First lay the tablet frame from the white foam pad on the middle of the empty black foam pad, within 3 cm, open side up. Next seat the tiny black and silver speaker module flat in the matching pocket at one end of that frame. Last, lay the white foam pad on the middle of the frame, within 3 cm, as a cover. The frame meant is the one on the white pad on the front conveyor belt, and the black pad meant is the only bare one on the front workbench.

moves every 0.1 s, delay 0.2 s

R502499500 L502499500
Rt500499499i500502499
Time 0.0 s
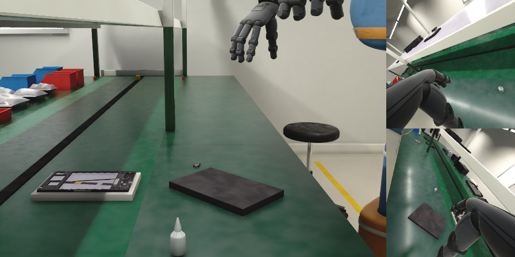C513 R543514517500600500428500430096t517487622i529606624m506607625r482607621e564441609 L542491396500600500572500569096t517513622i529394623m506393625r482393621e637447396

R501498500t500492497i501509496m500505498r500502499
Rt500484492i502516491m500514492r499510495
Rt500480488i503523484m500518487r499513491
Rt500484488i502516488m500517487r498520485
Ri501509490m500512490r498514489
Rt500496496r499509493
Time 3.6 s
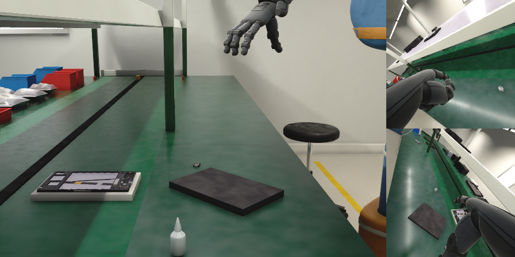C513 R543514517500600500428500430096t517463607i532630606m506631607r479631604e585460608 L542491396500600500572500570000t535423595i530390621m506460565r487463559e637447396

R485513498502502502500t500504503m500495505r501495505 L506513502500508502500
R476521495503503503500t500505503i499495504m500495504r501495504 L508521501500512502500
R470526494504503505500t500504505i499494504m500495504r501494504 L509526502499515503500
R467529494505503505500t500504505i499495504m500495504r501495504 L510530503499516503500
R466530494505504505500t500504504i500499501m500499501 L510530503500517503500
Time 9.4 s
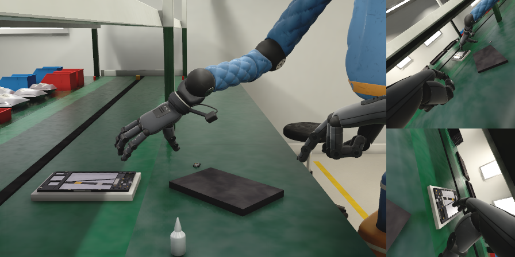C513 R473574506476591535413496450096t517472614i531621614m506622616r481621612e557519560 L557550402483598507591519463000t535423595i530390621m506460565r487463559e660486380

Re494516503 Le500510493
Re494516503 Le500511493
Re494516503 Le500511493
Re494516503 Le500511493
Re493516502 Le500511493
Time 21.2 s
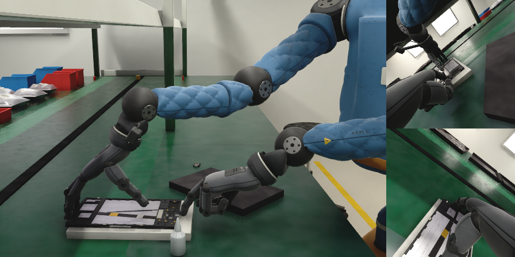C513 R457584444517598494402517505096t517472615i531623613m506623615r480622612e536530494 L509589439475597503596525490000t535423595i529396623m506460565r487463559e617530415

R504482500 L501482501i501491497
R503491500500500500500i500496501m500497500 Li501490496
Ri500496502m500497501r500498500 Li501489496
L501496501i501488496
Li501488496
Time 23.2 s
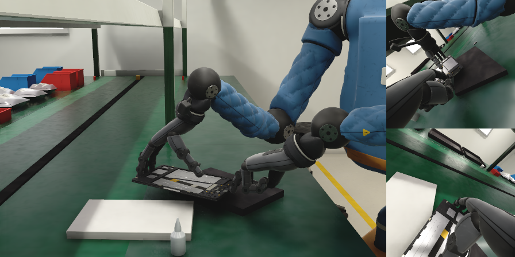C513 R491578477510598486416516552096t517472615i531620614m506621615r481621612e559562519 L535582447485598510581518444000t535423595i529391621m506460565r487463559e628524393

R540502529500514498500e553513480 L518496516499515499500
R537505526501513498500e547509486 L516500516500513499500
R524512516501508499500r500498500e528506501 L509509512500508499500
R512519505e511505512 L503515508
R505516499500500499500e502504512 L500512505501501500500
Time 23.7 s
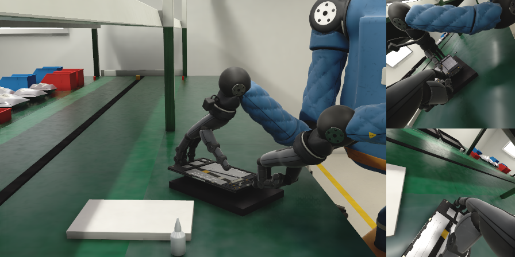C513 R508580492507598484431517570096t517472615i531620614m506621615r481621612e581568516 L544584452490599511566514426000t535423595i530390621m506460565r487463559e629525393

R504509497r500499501e498502508 L499505504
L499500504
R504500497i499493504
Rm500496502
hold
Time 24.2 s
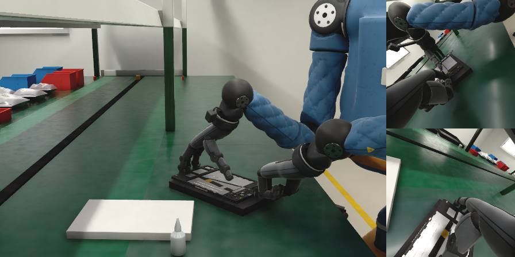C513 R508585492508598484431517571096t517472615i531621614m506622615r480622612e581569520 L544588452491599511565515426000t535423595i530390620m506460565r487463559e629527394

R503499498 L501497503
R500499501 L504497500
R496496505i499492504r500498501 L507495496
R495487506 L508485492500499501500
R495479506m500500499r500501500e491496489 L507477486500497501500i501492495
R495483506i500502499m500503499r500501499e494496488 L506479471500493500500i499506503
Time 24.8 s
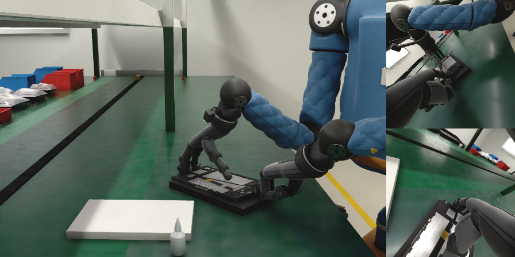C513 R507584494508598484431517570096t517472615i530616617m506618617r481620613e579569521 L545587451490599511565515426000t535423595i531378615m506460565r487463559e631526391

R497492505i501506497r500501499e496498494 L506484457501488500500i499510506
R497496505i501506497e496499498 L505487451501486501500i499510506
R496495505e495498498 L505487451501487501500i499509504
R496495505i500502499 L505487451500487501500
R496496505m500501499 L505487451500486501500
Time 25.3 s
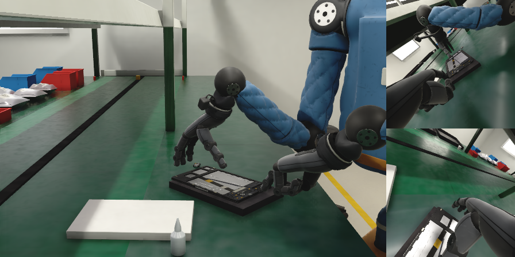C513 R504579496508598484431518570096t517472615i531619615m506621616r481621612e577568518 L547578431487599510577517439000t535423595i530385619m506460565r487463559e642521380

R497496504 L504487453501486501500
R497495504 L504488456501488501500
R498496504 L504491465500491500500
R499497503 L503493477500494500500
L501496490500497500500
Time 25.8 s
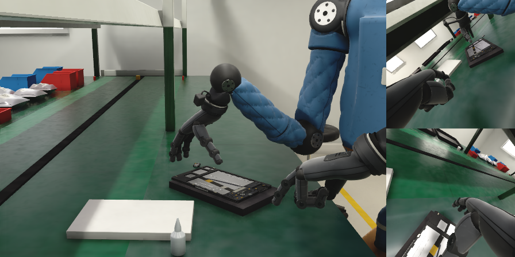C513 R502577499508598484431517570096t517472615i531620615m506622615r481621612e575568518 L549572405483598508589519460000t535423595i530390620m506460565r487463559e653517373

R500499501
hold
hold
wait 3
L501499501
hold
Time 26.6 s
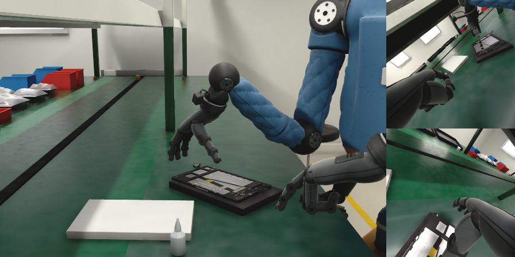C513 R501577499508598484431517570096t517472615i531620615m506622615r481621612e574568518 L549571401483598507591519463000t535423595i530390620m506460565r487463559e653517373

hold
L501499501
R501500501e501499496
Re502497496 L501499501e498496501
Re502495499 Le498495502
R501499500e503492501 L501499501e498496504
Re504490501 Le499496506
Re505488502 Le498495507
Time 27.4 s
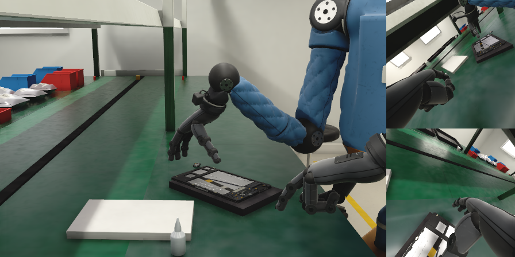C513 R501577499508598484431517570096t517472615i531620615m506622615r481621612e576566518 L549571401483598507591518463000t535423595i530390620m506460565r487463559e653515373

Re506486502 Le498494508
Re507485503 Le498493509
R501500501e507483503 L501500500e498492510
Re507481503 Le497491511
Re507480503 Le497491512
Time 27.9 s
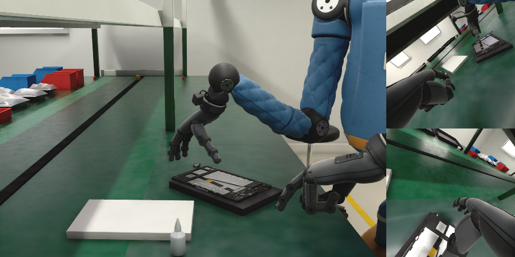C513 R501577499508598484431517570096t517472615i531620615m506622615r481621612e580558520 L549572401483598507591518463000t535423595i530390620m506460565r487463559e653511377

Re506480503 Le497491512
Re505480503 Le497492512
Re504480503 Le497492513
Re504480503 Le496492513
Re503480502 L501498501e496492514
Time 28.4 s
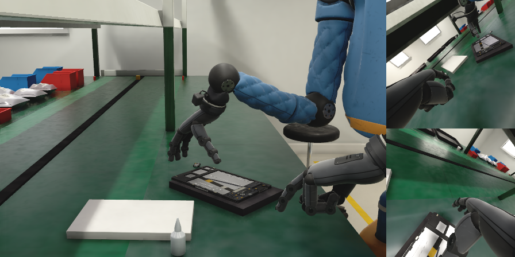C513 R501577499508598484431517570096t517472615i531620615m506622615r481621612e584548522 L549572401483598507591519463000t535423595i530390620m506460565r487463559e651506383

Re503480502 Le496492514
Re502480502 Le495492515
R501498501e501480502 Le495492515
Re501480501 Le494492516
Re500479501 Le493491516
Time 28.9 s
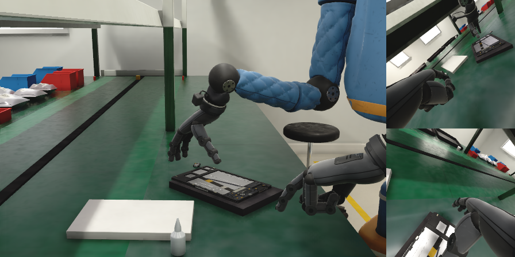C513 R502577499509598484431518570096t517472615i531620615m506622615r481621612e586537523 L549572401483598507591519463000t535423595i530390620m506460565r487463559e650501391

Re499480501 Le493491517
Re499484501 Le493492514
Re499488500 L501498501e495494511
Re499491500 L501497500e496495508
R501497500 Le497496506
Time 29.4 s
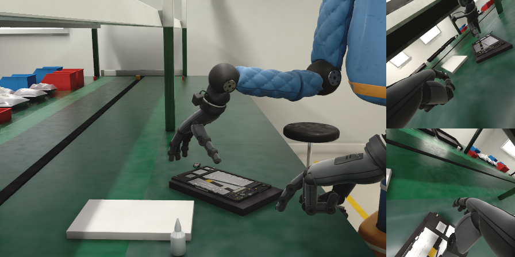C513 R501577499508598484431517570096t517472615i531620615m506622615r481621612e586528524 L549572401483598507591519463000t535423595i530390620m506460565r487463559e647497398

hold
hold
hold
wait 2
Rt500502501i500497502m500489503r500497502
Rt500507504i499492506m500456500r502475505
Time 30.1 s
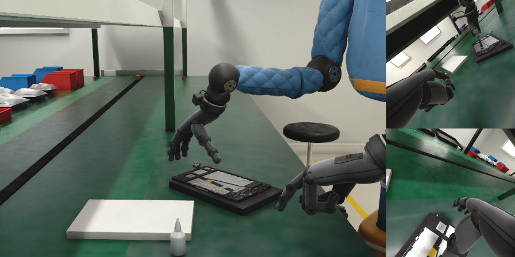C513 R501577499508598484431517570096t517472615i531620615m506622615r481621612e586526524 L549571401483598507591519463000t535423595i530390620m506460565r487463559e646496399

Rt500512506i499488508m500432478r506433489
Rt500512506i499488507m500441464r506427461
Rm500468463r503453452
hold
Rm500497491r500498491
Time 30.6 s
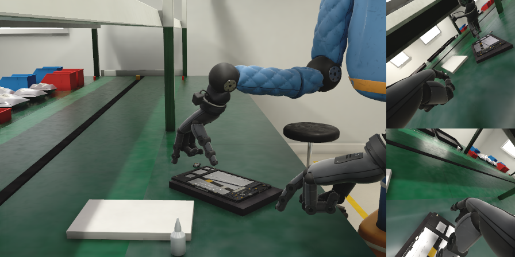C513 R501577499508598484431517570074t517486621i529606624m506547584r487542580e586526524 L549571401483598507591519463000t535423595i530390620m506460565r487463559e646496399

Rr500499496
hold
R501499502t500510502i500497501
R501499510501496501500t499516502i499492501r500500499e498500514
R501500520503492502500t500517498i499489501e498502531
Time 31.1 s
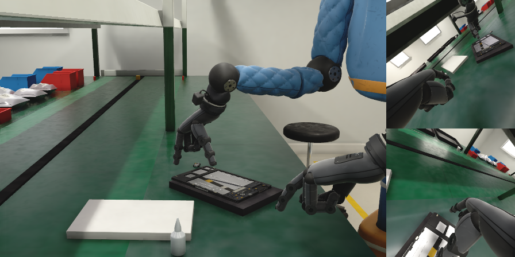C513 R501577499508598484431517570068t517489622i529603624m506544575r487540567e586526525 L549571401483598507591518463000t535423595i530390620m506460565r487463559e646496399

R502501531504488504500t500513493i499490500e498503547
R502503538505485504500t501512486i500495498e498501560
R502503541505484504500t500511487i500494493e499496562
R503503542505484504500t500510492i500491487e505493554
R503507542504485504500t500510497i500489485
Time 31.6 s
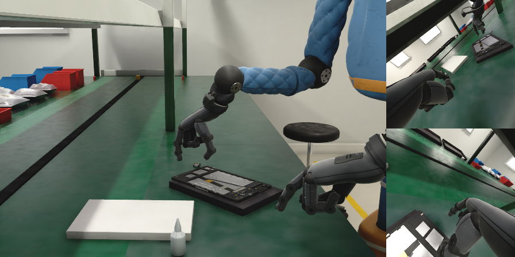C513 R502579516505600494416507554035t518514611i527588624m506544575r487540567e587527551 L549571401483598507591518463000t535423595i530390620m506460565r487463559e646496400

R503512541504487504500t500506499i499490490
R502514531503492502500t500504499i499490496
R501513520501497501500t500505498i500496498m500500499r500500499
R501508509t500499500i500498500r500501500
R501503504t500498500i500497499r500501500
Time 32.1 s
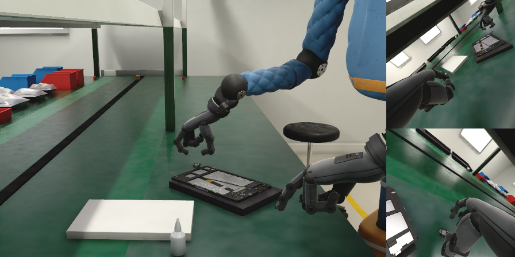C513 R503585535500600500407500537017t517524607i526571609m506544575r487540567e591523568 L549571401483598507591518463000t535423595i530390620m506460565r487463559e646496400

Rt501506498i499489496m500500498r500500498
Rt500499500i500499500m500500501r500499500
Rt500507499i499495499m500500499r500500499
Rt499497501i500504502m500500501r500500501
hold
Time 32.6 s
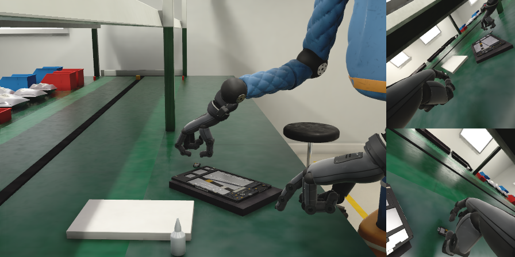C513 R503587536500600500407500537012t518526607i526566607m506544574r487540566e591523568 L549571401483598507591518463000t535423595i530390620m506460565r487463559e645496400

hold
Ri500502501
R501498499
hold
hold
hold
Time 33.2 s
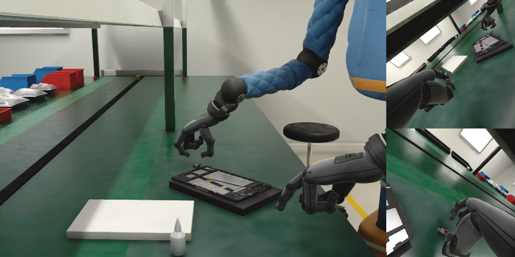C513 R502586535500600500407500537016t517524607i526569609m506544575r487540566e591523568 L549571401483598507591518463000t535423595i530390620m506460565r487463559e646496400

R502505500
R502512500500499500500
R502512499
R501508499
R501506500
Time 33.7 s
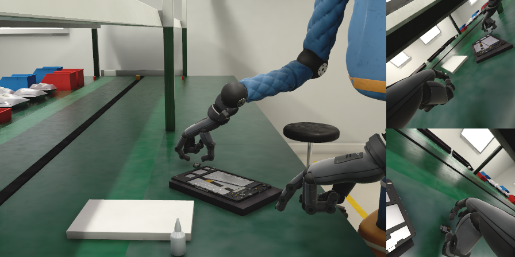C513 R503591535500600500407500536016t517524607i526569609m506544575r487540566e591523567 L549571401483598507591518463000t535423595i530390620m506460565r487463559e646496400

R501505501
R501502500
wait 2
Rt500504500i499496500
hold
R502499500t500504500i499495500
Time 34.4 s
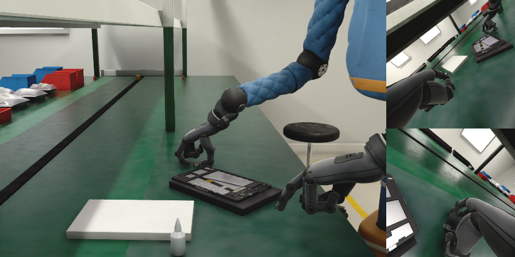C513 R503593535500600500407500536016t517524607i526569609m506544575r487540566e591523566 L549571401483598507591518463000t535423595i530390620m506460565r487463559e646496400

Ri499496500
Rt500502500i499496500
Rt500502500i499496500
Rt500503500i499496500
Ri499496500
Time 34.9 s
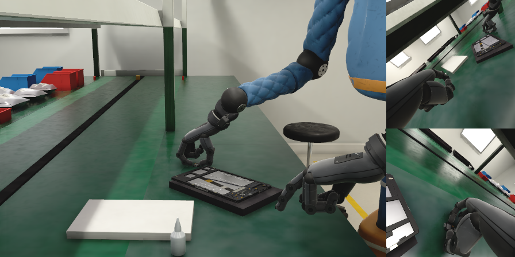C513 R503593535500600500407500536007t517529607i525562608m506544575r487540566e591523566 L549571401483598507591518463000t535423595i530390620m506460565r487463559e646496400

Rt500499500i500500501
Rt501501499i500498499m500500499r500500499
Rt501502499m500500497r500500497
R501497500t501504499i500496498
R501494500t500504499m500500497r500500497
R501489501m500500497r500500497
R501484500m500500497r500500497
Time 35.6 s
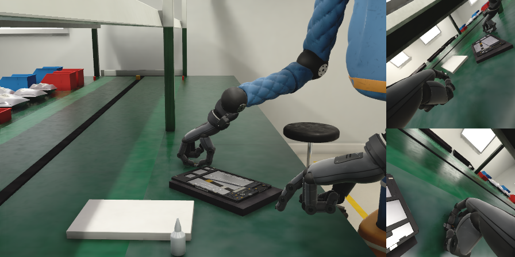C513 R503593535500600500407500536005t517530607i525559608m506544572r487540564e591523566 L549571401483598507591518463000t535423595i530390620m506460565r487463559e646496400

R500481500m500500497r500500497
R500482500m500500497e497498506
R501486500e497498505
R501492500m500500498r500501499
hold
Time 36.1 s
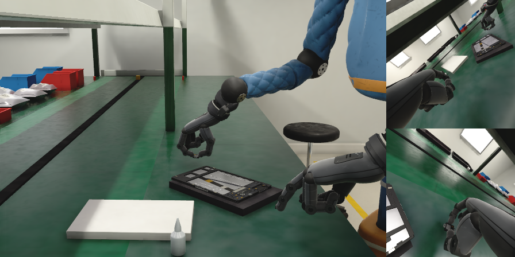C513 R503585535500600500407500536005t517530607i525559608m506544567r487540559e591522569 L549571401483598507591518463000t535423595i530390620m506460565r487463559e646496400

hold
R508498490500503500500
R515498478500507500500
R522499467500510500500e510510471
R527499460500512500500e503508474
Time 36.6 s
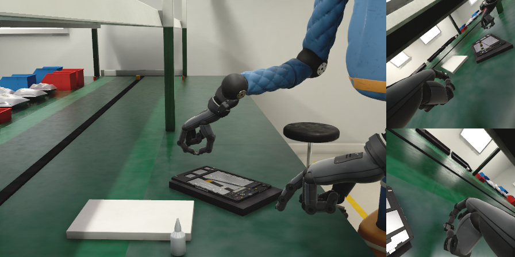C513 R505584532500600500408500539005t517530607i525559608m506544566r487541559e593524565 L549571401483598507591518463000t535423595i530390620m506460565r487463559e646496400

R529499456500513500500e494505479
R528499457500514500500e488503480
R529499457500514500500e485502477
R529499457500513500500e486502473
R529499457500513500500e494504464
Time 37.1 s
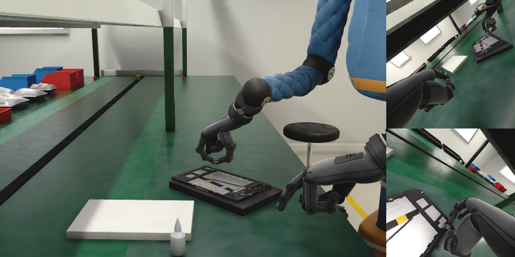C513 R519584510500600500420500560004t517530607i525558608m506544566r487541559e591527553 L549571401483598507591518463000t535423595i530390620m506460565r487463559e646496400

R529499458500513499500e504504456
R529499457500513499500e509501452
R527499459500513500500
R521499468500510500500
R515499479500506500500e499497478
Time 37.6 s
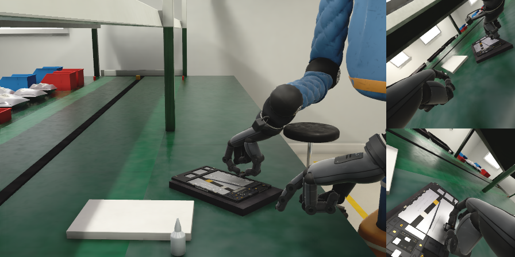C513 R534584486500600500437500578004t517530607i525558608m506544566r487541559e592528531 L549571401483598507591519463000t535423595i530390620m506460565r487463559e646496400

R508499489500503499500e493498491
R503499496499502499500e493499497
Re496499499
hold
R501499501
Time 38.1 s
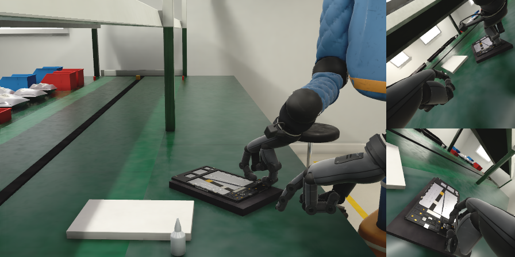C513 R539584478500600500445500583004t517530607i525558608m506544566r487541559e591527525 L549571401483598507591519463000t535423595i530390620m506460565r487463559e646496400

hold
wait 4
R500499502
hold
hold
hold
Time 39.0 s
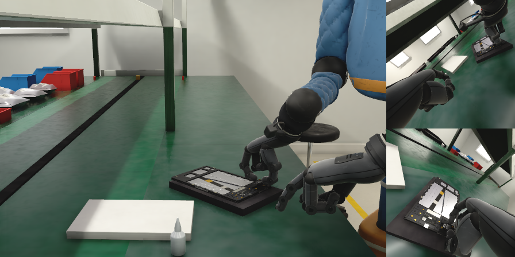C513 R539584478501600500445501583004t517530607i525558608m506544566r487541559e591527525 L549571401483598507591519463000t535423595i530390620m506460565r487463559e646496400

R501502501500499501500
R501504501
R501504501
R501503501
R501502501
R501502501
